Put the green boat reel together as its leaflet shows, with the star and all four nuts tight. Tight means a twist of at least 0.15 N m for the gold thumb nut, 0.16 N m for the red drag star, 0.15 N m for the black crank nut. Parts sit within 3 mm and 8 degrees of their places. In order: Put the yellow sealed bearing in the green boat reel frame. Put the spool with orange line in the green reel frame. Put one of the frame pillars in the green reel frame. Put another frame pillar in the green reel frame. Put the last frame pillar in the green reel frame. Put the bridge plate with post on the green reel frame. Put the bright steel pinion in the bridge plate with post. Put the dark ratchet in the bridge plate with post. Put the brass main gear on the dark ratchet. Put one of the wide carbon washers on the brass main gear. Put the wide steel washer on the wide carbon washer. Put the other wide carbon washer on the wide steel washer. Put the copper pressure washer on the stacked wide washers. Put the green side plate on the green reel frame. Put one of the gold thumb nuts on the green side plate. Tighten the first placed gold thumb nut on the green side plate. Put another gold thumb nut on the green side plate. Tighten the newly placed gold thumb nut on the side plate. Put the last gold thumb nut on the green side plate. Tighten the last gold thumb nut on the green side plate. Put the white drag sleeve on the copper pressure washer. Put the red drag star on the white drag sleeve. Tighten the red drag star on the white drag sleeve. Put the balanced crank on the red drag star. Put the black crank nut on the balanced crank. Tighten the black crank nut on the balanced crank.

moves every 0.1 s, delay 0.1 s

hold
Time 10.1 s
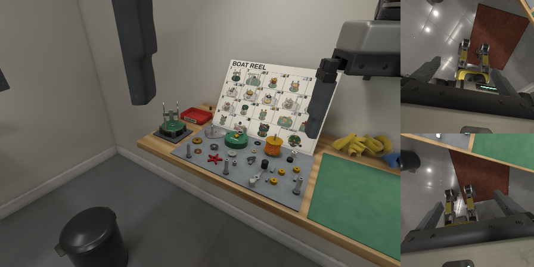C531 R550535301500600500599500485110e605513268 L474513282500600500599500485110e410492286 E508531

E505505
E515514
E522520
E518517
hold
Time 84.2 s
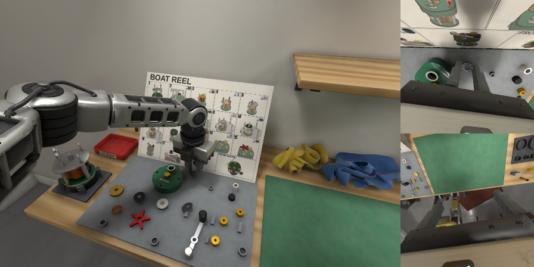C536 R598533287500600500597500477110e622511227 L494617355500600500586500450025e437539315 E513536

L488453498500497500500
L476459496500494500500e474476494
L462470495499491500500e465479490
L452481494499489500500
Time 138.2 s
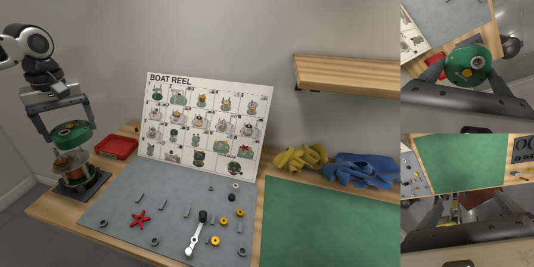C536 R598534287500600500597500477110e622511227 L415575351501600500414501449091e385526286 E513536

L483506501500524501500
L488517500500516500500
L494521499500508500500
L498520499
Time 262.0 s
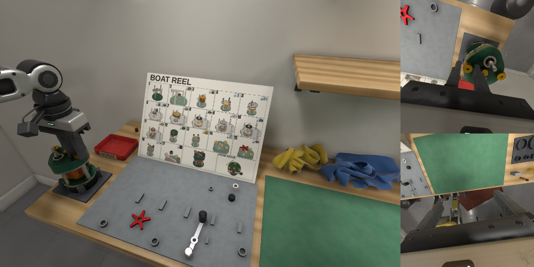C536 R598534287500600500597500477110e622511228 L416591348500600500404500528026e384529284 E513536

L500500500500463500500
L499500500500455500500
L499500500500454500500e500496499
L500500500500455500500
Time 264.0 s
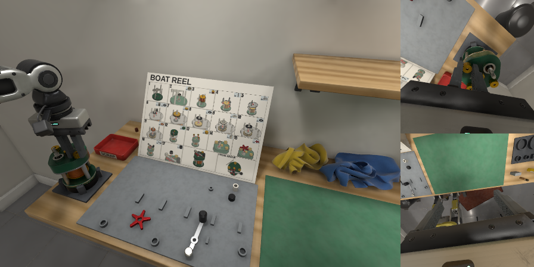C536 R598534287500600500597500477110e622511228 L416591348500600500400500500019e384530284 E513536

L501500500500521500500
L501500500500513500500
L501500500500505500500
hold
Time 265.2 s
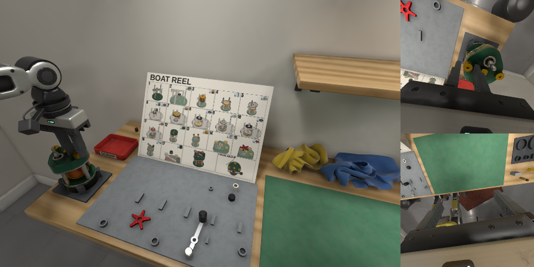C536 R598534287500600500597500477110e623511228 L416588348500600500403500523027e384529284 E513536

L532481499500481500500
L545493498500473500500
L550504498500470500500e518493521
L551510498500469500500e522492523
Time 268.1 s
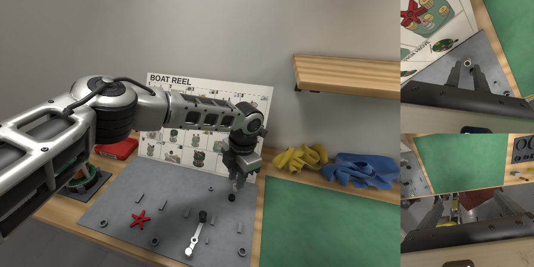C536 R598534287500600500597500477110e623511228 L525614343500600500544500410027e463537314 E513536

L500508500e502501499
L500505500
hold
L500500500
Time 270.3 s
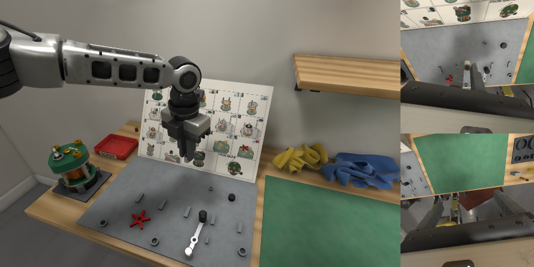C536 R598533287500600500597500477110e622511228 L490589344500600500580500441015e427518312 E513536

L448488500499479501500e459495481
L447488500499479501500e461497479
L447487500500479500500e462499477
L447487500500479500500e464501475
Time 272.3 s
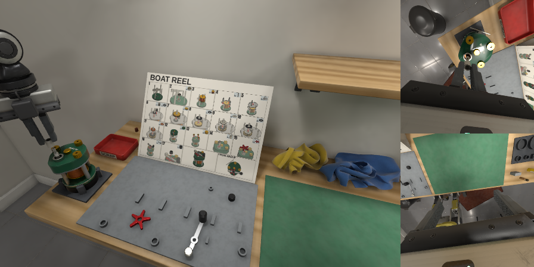C536 R598534287500600500597500477110e622511228 L405576345500600500585500553015e380524277 E513536

L499507502500500496500
L500510501
L500511500499500499500
L500507500
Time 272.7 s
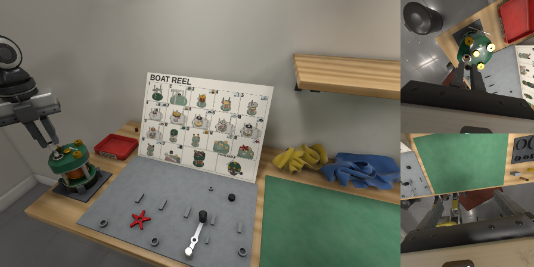C536 R598534287500600500597500477110e622511228 L405578345504600500585497553015e380525277 E513536

hold
hold
L500500500500501500500
L500501500500508500500
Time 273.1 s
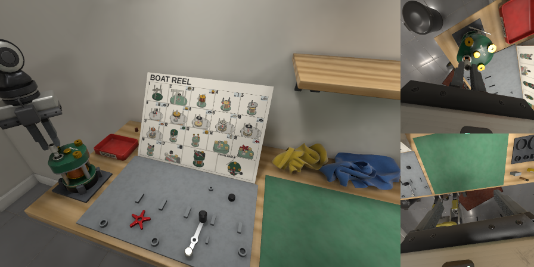C536 R598534287500600500597500477110e622511228 L405580345504600499585497553015e380526277 E513536

L500503500500515500500
L500504499500518500500
L500505500500518500500
L500506500500518500500
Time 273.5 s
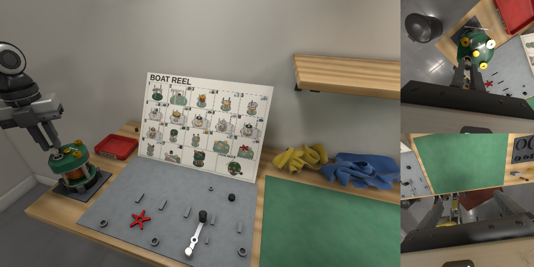C536 R598534287500600500597500477110e622511228 L405581345504600498593497536015e380526277 E513536

L500506500500518500500
L500505500501518500500
L500504500501518500500
L500505499500518500500
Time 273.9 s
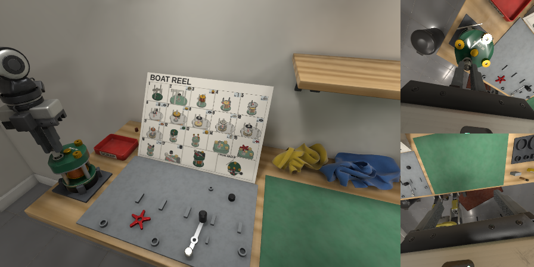C536 R598534287500600500597500477110e622511228 L405584345503600498600497505015e380527278 E513536

L500505499500518500500
L499505500500518500500
L499505500499518500500
L499505500499518501500
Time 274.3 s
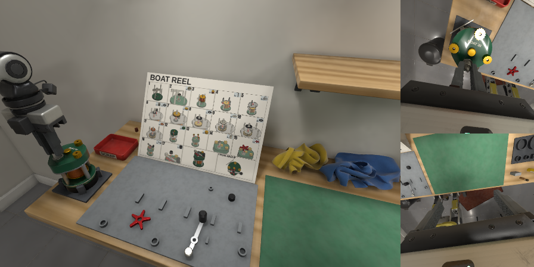C536 R598534287500600500597500477110e622511228 L405586345503600497597496477015e380527278 E513536

L499505499500518501500
L499505499500518500500
L499505500500516500500
L499503500500510500500
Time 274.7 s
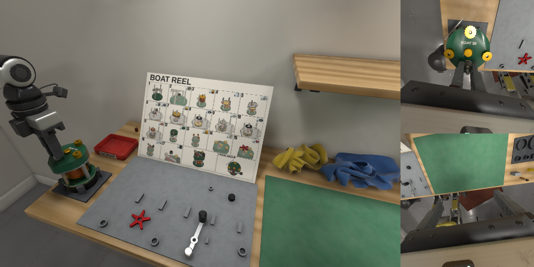C536 R598534287500600500597500477110e622511228 L405588345502600496587496451015e380528279 E513536

hold
hold
L499501500500499501514
L499501500500499501508
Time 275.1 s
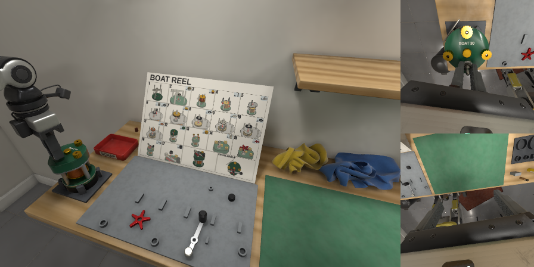C536 R598534287500600500597500477110e622511228 L404588345502600496584497446016e380528279 E513536

hold
hold
L500497500
L500486500
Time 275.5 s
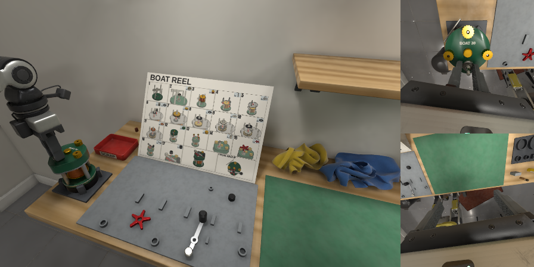C536 R598534287500600500597500477110e622511228 L404589345501600496585497447023e381528279 E513536

L501475499500499500500
L509469495500494500500
L519472490500487500533
L530490486500480501500e500493498
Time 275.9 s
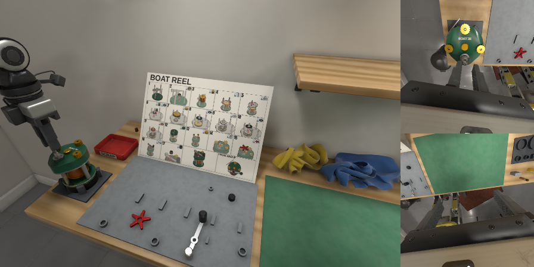C536 R598534287500600500597500477110e622511228 L407578343501600497588497452027e380527278 E513536

L538511483500474501500e501497501
L541520482500472501500
L541522481500472501500
L541522480501472500500
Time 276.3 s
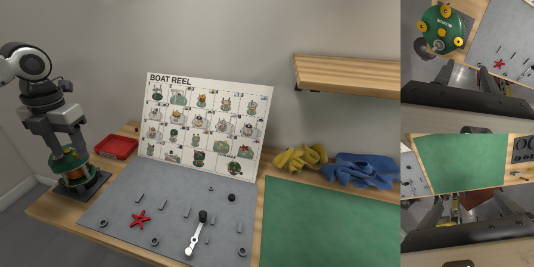C536 R598534287500600500597500477110e622511228 L423582336500600497599500489056e381525278 E513536

L541523480501472500500
L541523481500472500500
L540522481500472500500e513494518
L540522480501472500500e517495521
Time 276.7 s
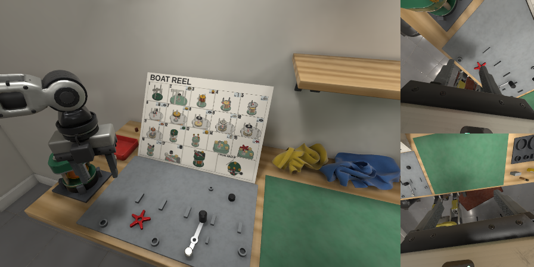C536 R598534287500600500597500477110e622511228 L439591328500600499597500526056e384525284 E513536

L539522481501473500500e520497523
L533525484501478499500e521500522
L523528488501484500500
L512528494500491500500
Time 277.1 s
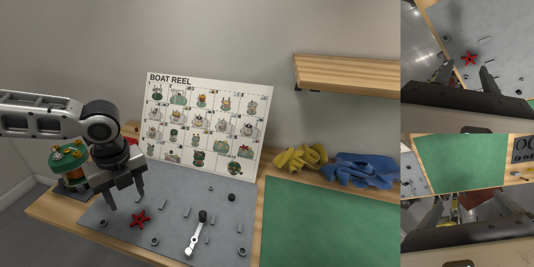C536 R598534287500600500597500477110e622511228 L457602319500600500578500563056e392524293 E513536

L504527498
L500525500500499499500
L500522500
L500513501
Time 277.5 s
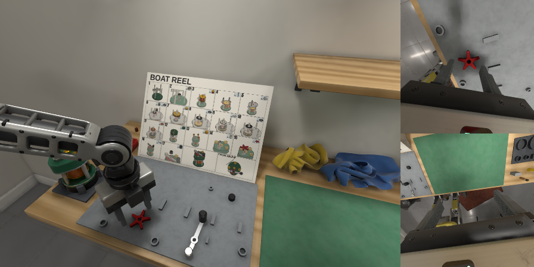C536 R598533287500600500597500477110e622511228 L459614318500600500574500567056e397528298 E513536

hold
hold
hold
L499505500
L499510499
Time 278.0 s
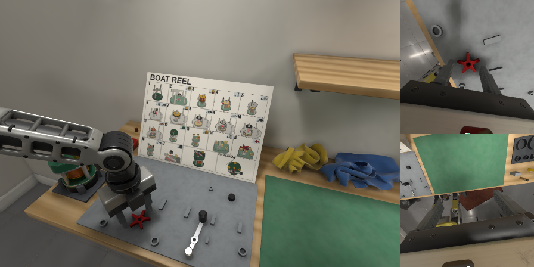C536 R598533287500600500597500477110e622511228 L459617318500600500574500567056e397529299 E513536

L499510499
L499507500
L500504500
hold
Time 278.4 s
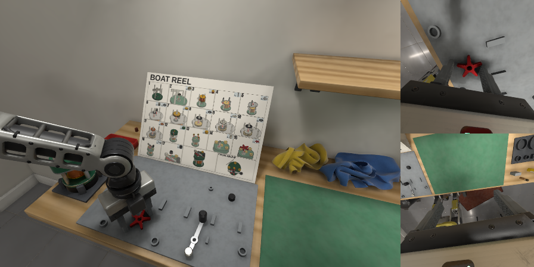C536 R598533287500600500597500477110e622511228 L458620318500600500574500567056e398531299 E513536

hold
L499500500500500500460
L499500500500500500460
L500500500500500500460
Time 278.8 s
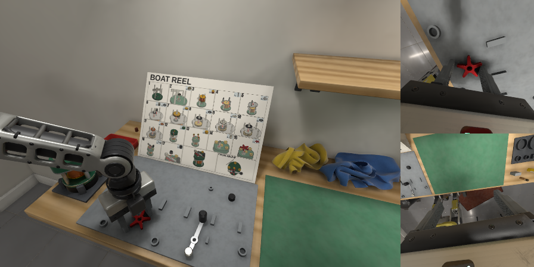C536 R598533287500600500597500477110e622511228 L458621318500600500574500567046e398531299 E513536

L500500500500500500490
L500500500500500500490
L500500500500500500490
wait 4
L500485501
L498469502500499500500
L489461505500495500500
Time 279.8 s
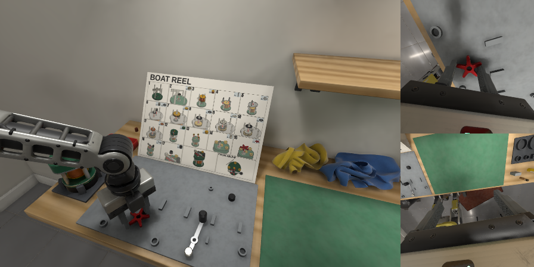C536 R598534287500600500597500477110e622511227 L458616318500600500574500567046e397530298 E513536

L479460509500491500500
L470463514500486500500
L463469518500482501500
L459472520500481501500
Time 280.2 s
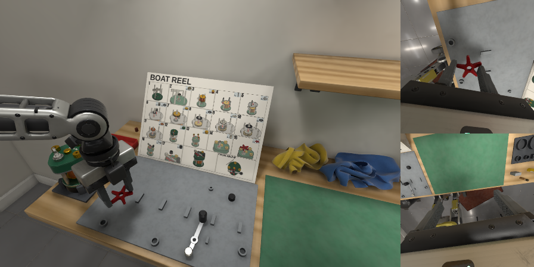C536 R598534287500600500597500477110e622511228 L448599323500600501562499579046e388526289 E513536

L458473520500481500500
L458473520500481500500
L458472521500481501500
L457472521500480501500e495495490
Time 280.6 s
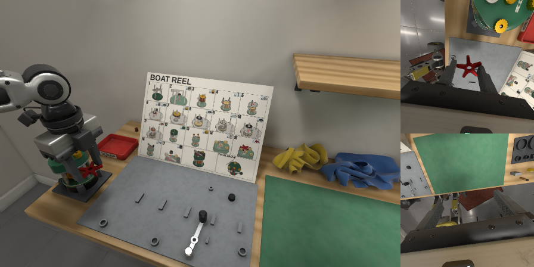C536 R598533287500600500597500477110e622511228 L429587332500600500536500593046e381527279 E513536

L457473521500480500500
L458475519500481500500
L461480518500482501500
L472497513500487501500
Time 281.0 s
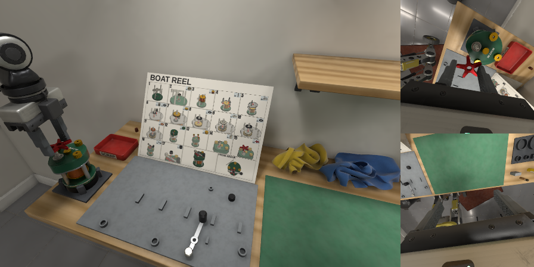C536 R598534287500600500597500477110e623511228 L411576341501600500507500600046e379526276 E513536

L485514507500494501500
L494514503500498501500
L499505501
hold
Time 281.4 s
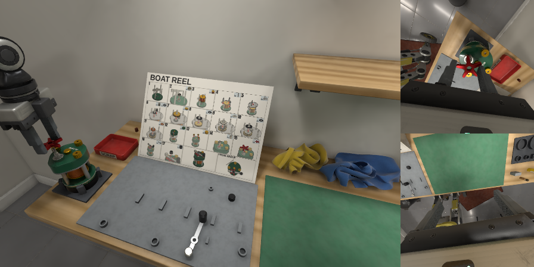C536 R598534287500600500597500477110e623511227 L405579344500600500498500600046e379527276 E513536

hold
L500504500
L500508500
L501510499
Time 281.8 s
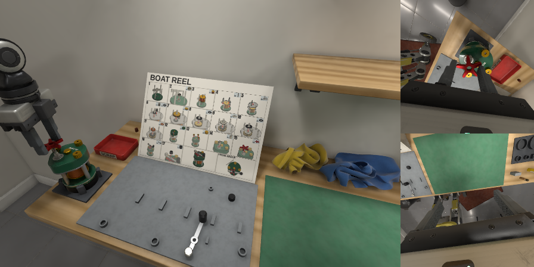C536 R598534287500600500597500477110e622511228 L405580344500600500498500600046e379527276 E513536

L501510499
L500506500
hold
L500500500
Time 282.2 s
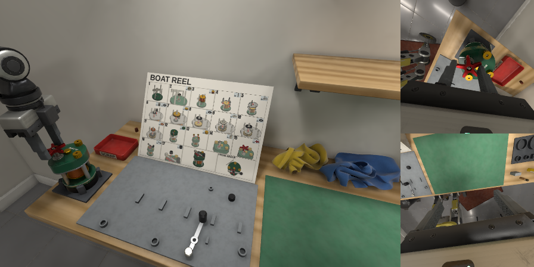C536 R598534287500600500597500477110e622511228 L405583344500600500498500600046e379528276 E513536

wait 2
L500502500
L500504500500501500500
L499505500500508500500
L499505500500517500500
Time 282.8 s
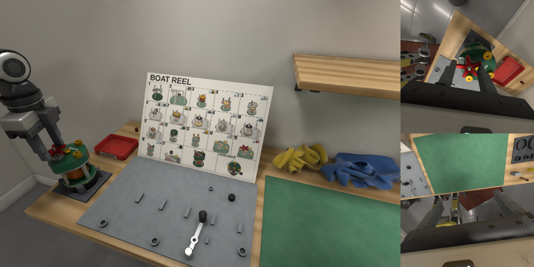C536 R598534287500600500597500477110e622511228 L405584344500600500500500600046e379528276 E513536

L499504500500524500500
L499504500500531500500
L499503501500541500500
L499502500500549500500e500498499
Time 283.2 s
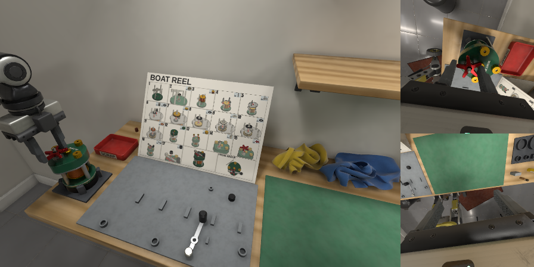C536 R598534287500600500597500477110e623511228 L404586344500600500534500594046e379529276 E513536

L499502501500553500500
L499502501500554500500
L500502501500554500500
L500502501500554500500
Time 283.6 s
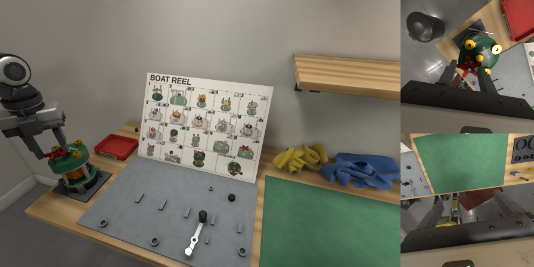C536 R598534287500600500597500477110e622511228 L404586345500600500594500534046e379529277 E513536

L500502501500554500500e501498501
L501502501500554500500
L501502501500554501500
L501502501500554501500
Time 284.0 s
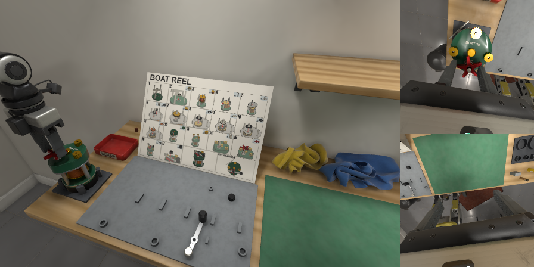C536 R598534287500600500597500477110e622511228 L404586346500600500589500454046e380528277 E513536

L501502500500554501500
L501502500500554501500e501498501
L502502500500554501500
L502502499500554501500
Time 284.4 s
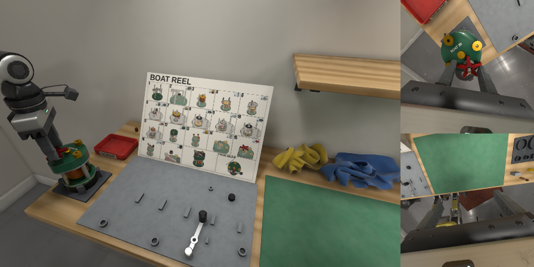C536 R598533287500600500597500477110e622511228 L405586346501600500527500404046e380528278 E513536

L501502499500554501500
L501502499500554500500
L501502498500554500500e499500498
L501502498501554500500
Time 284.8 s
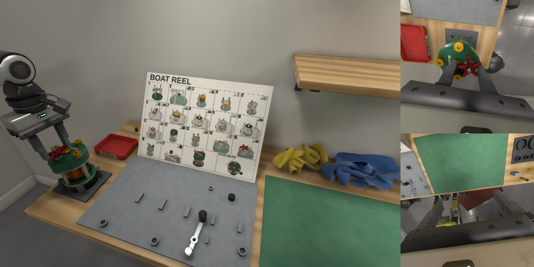C536 R598533287500600500597500477110e622511228 L405586346500600500448500415046e380528278 E513536

L501502498500554500500
L500502498500554500500
L500502498501554500500e499499498
L500502498500550500500
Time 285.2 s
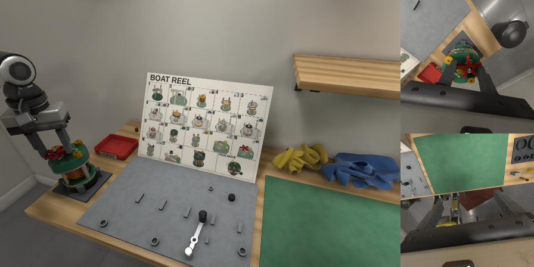C536 R598534287500600500597500477110e622511228 L406586345500600500404500471046e380529278 E513536

L500502499500531500500
hold
L500502500500502500500
hold
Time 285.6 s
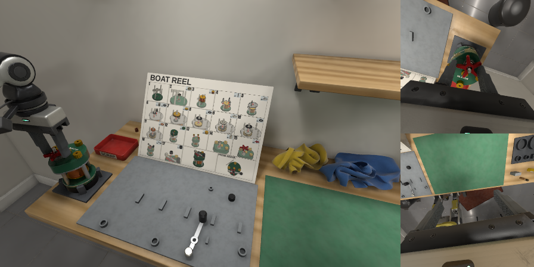C536 R598534287500600500597500477110e622511228 L406586345500600500402500518046e380529277 E513536

hold
L500501500500499500521
L500501500500495500500
L500500501500475500500
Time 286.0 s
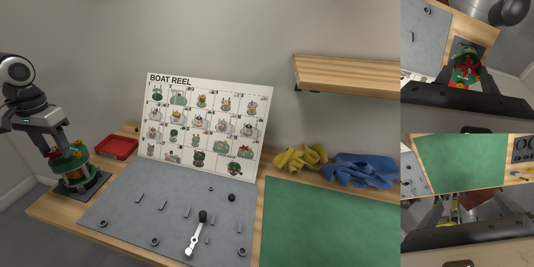C536 R598534287500600500597500477110e622511228 L406586344500600500402500518066e380529277 E513536

L499499502500454500500
L499499502500445500500
L499500501500443500500e501497501
L498500501500443500500
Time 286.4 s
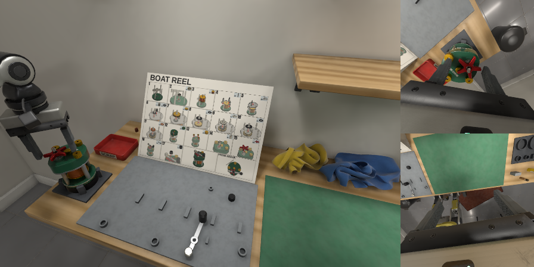C536 R598534287500600500597500477110e622511228 L405586345500600500412500452067e380529278 E513536

L499499501500443500500
L499500500500443500500
L498500499500443500500
L499501499500443500500e500497499
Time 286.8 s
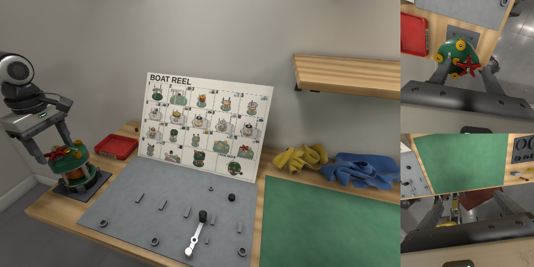C536 R598534287500600500597500477110e622511228 L405586345500600500480500402067e380529277 E513536

L500500500500443500500
L500499499500443500500
L500501499499443500500
L500501499500443500500
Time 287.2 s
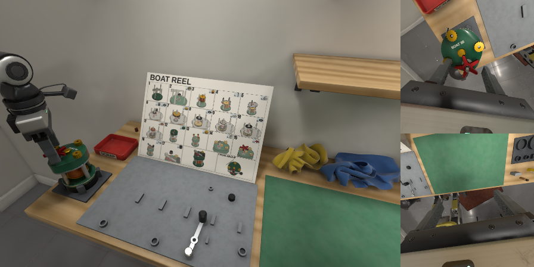C536 R598534287500600500597500477110e622511228 L405586345500600500562500422067e380528277 E513536

L501500500500443500500
L501499500500443500500e500498499
L501500500500443500500
L500500501500443500500
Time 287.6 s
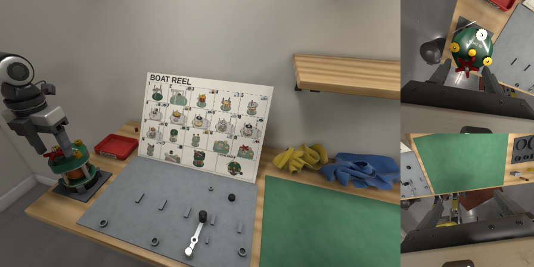C536 R598534287500600500597500477110e622511228 L405586345500600500600500497067e380528277 E513536

L500501500500443500500
L500500501500443500500e501497501
L500500501500443499500
L500500502501443500500
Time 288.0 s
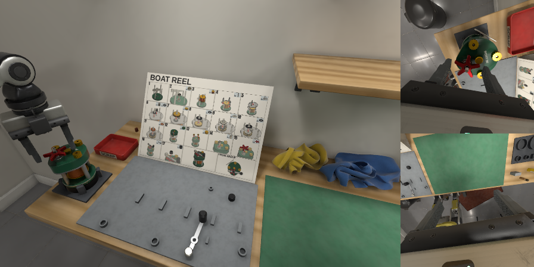C536 R598534287500600500597500477110e622511228 L405586345500600500567500574067e380528278 E513536

L499501501500443500500
L499500501500444500500e500498499
L498499500500443500500
L498499500500443500500
